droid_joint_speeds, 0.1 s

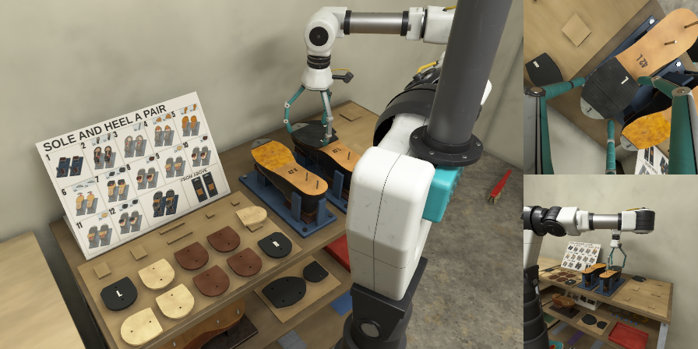R joints 44 93 -46 109 -90 86 110, 378 -456 145, 0 0 -100, 4 100 0, 115, tips 0 -63 199, 56 32 199, -56 32 199. Torso joints 364. Base. Camera -67 510 823, 42 -66 -62, -84 -54 0

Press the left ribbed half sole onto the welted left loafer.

[-0.01, 0.01, 0.00, -0.01, 0.00, -0.01, -0.01, 0.47, 0.000, 0.044, 0.000, -0.029, -0.018, 0.000, 0.033, -0.018, 0.000, 0.000, 0.000, 0.000, 0.00]
